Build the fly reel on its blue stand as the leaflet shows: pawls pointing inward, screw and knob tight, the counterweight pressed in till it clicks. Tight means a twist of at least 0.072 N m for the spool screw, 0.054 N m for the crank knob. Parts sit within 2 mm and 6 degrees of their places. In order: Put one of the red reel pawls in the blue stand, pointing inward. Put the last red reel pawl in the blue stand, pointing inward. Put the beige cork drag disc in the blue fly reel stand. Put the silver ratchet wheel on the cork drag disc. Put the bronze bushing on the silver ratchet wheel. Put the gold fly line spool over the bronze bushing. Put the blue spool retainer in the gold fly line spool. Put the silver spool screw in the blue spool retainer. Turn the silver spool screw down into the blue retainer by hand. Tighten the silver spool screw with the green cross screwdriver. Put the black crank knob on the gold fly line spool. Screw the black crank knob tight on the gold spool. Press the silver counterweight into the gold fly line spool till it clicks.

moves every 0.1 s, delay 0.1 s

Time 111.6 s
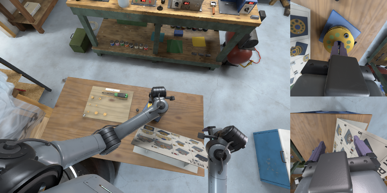C567 R582678260501600502504502400094e563646179 L516703317501600500515500599008e460642259

hold
L500500499500523500500
L500500499500545500500
L500500499500552500500
L500500499500553500500
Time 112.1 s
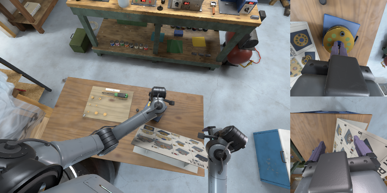C567 R582679260501600502504502400094e563646179 L517703318501600499555500584008e457643259

L500500499500554500500
L499500499500554500500
L499500499500554500500
L499500500500553501500
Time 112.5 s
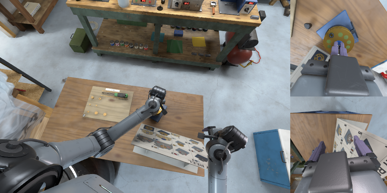C567 R582678260501600502504502400094e563646179 L517703319501600499598500517008e453644257

L499500500500553501500
L499500500500554500500
L499500500500554500500
L499500500500554501500
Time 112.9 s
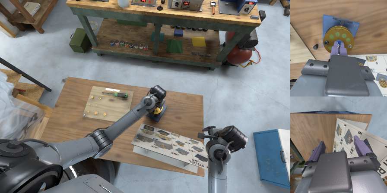C567 R582678260501600502504502400094e562646179 L518703319500600499580500440008e451645256

L499500500500553501500
L498500500500553500500
L499500500500554500500
L499500500500554501500
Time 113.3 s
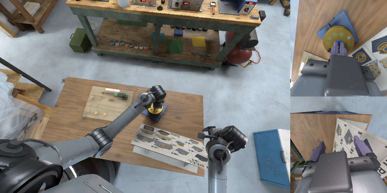C567 R582678260501600502504502400094e562646179 L519703318499600500512500401008e450645257

L499500500500553501500
L499501501500553501500
L499501501500554500500
L499501501500554500500
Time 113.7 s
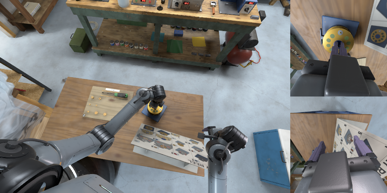C567 R582678260501600502504502400094e563646179 L519703317499600501436500423008e452644260

L499501501501553500500
L499501501501550500500
L499501501500531500500
L499501501500511500500
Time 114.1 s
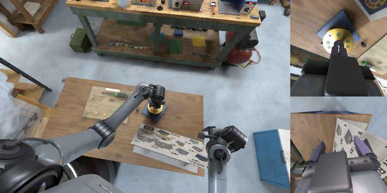C567 R582678260501600502504502400094e562646179 L519703316500600501401500487008e454642265

hold
hold
L500500500
hold
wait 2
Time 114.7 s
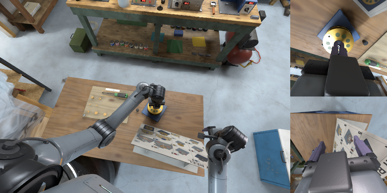C567 R582679260501600502504502400094e562646179 L519703316500600502400501491008e454641266

L500500500500500500514
L500500500500500500509
hold
hold
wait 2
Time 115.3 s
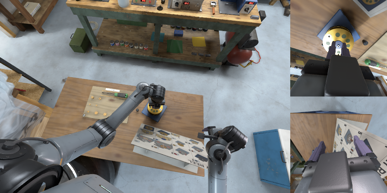C567 R582678260501600502504502400094e563646179 L519703316500600502400500491022e454641266

L500500500500499500500
L499500501500483501500
L499500501500462501500
L500500500500452500500
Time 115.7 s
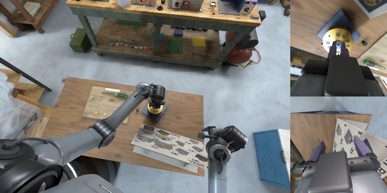C567 R582678260501600502504502400094e563646179 L519703316500600501402500480017e454642266

L500500499500450500500
L500500500500450500500
L500500500500450500500
L500500500500450501500
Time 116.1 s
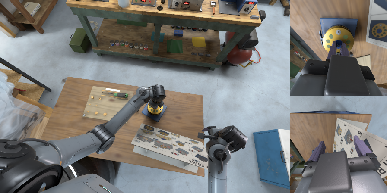C567 R582679260501600502504502400094e563646179 L519703317499600500442499419017e453643261

L500500500500450501500
L500500501501450500500
L499501500501450500500
L500500500500451500500
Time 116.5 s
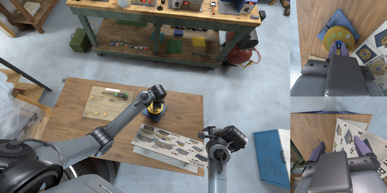C567 R582678260501600502504502400094e563646179 L519703319498600499515499401017e451644258

L500500500500451500500
L500500500500450500500
L499500500500450500500
L500500500500451500500
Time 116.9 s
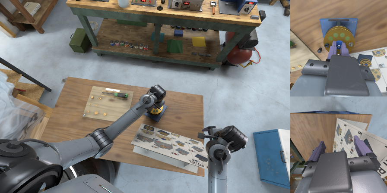C567 R582679260501600502504502400094e562646179 L518703319499600498580499440017e451645256

L501500500500450501500
L501500500500450501500
L500500501500450500500
L500500501500450500500
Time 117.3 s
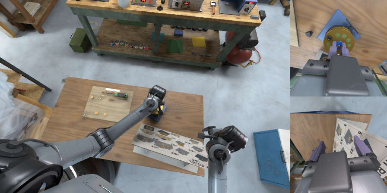C567 R582678260501600502504502400094e563646179 L517703319500600498599500512017e453644257

L501499500500451500500
L501499500500451500500
L499500500500450501500
L499500500500450501500
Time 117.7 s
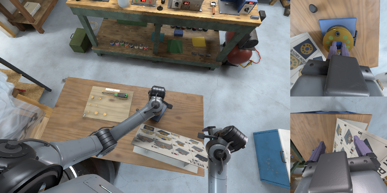C567 R582679260501600502504502400094e563646179 L516703318502600499563500578017e456643258

L500500500500452500500
L501500500500468500500
L500500500500488501500
hold
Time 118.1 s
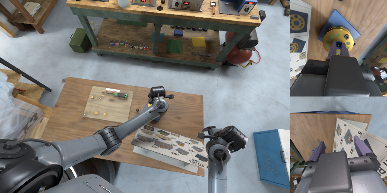C567 R582679260501600502504502400094e563646179 L516703317503600500502500600017e461641259

hold
L500500500500501500483
hold
hold
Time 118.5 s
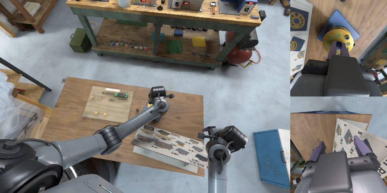C567 R582679260501600502504502400094e563646179 L516703317502600500501500600017e461641259

hold
hold
hold
L500500502501501500500
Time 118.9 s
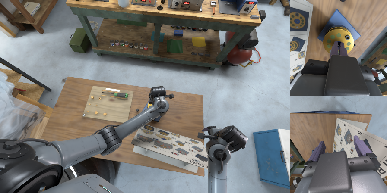C567 R582679260501600502504501400094e563646179 L516703317502600500501500600008e461641259

L500500502501517500500
L501500502500537500500
L501500501500548500500
L501500501500551499500
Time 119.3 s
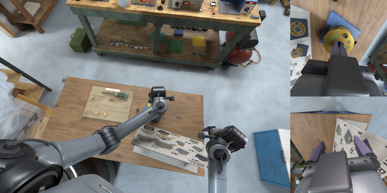C567 R582679260501600502504501400094e563646179 L516703318502600499528500596008e459642259

L501500501500551499500
L501500501501551500500
L501500501501550500500
L501500501500550500500
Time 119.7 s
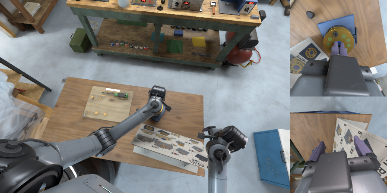C567 R582679260501600502504502400094e563646179 L517703319501600498587500549008e454644258

L501500500500550500500
L501500500500550500500
L501500499500549500500
L501500499500550500500
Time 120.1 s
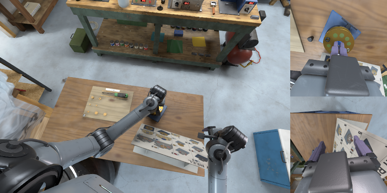C567 R582679260501600502504502400094e563646179 L518703319499600498597500475008e452644257

L500500499500550500500
L500500499500550500500
L500500499500549500500
L499500499500549500500
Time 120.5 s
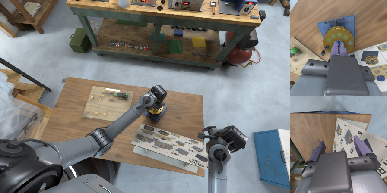C567 R582678260501600502504502400094e563646179 L519703319498600499552500415008e451645257

L499500499499550500500
L499500499499550501500
L499500499500550501500
L499500499500550500500
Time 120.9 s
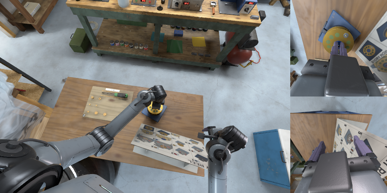C567 R582678260501600502504502400094e562646179 L520703317498600500478500402008e452644259

L498500500500549500500
L498500500500549500500
L498500500500550500500
L498500501500549501500
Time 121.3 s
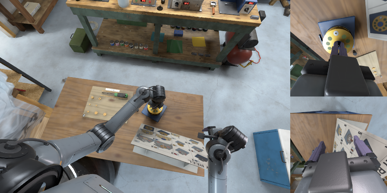C567 R583678260501600502504502400094e562646179 L519703316499600501417500445008e453643262

L498500501500532501500
L498500501501512500500
hold
hold
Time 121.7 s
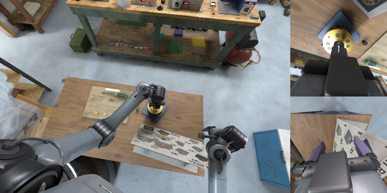C567 R583678260501600502504502400094e562646179 L519703316500600502400500491008e454642266

L499500500500500500500
hold
hold
hold
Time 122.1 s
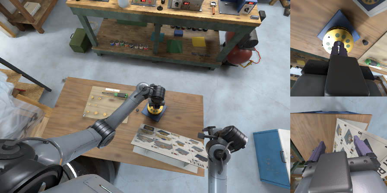C567 R582678260501600502504502400094e562646179 L519703316501600502400501493008e453642266

L500500500500500500500
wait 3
L499500500500499500515
L500500500500500500509
hold
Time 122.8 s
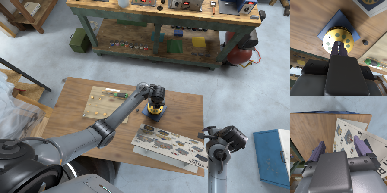C567 R582678260501600502504502400094e562646179 L519703316501600502400501493008e453642266

hold
hold
hold
L500500500500496500500
